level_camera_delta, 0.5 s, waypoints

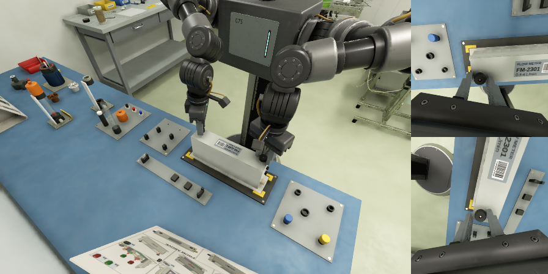R -35 488 499, 0 100 0, -13 0 -99, 31. L 160 487 365, 0 100 0, -63 0 78, 31. Base. Camera 623, -3 73 68, 100 4 0

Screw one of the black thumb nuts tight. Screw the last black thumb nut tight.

R500500500500476500482 L500500500500474500482 B500500500
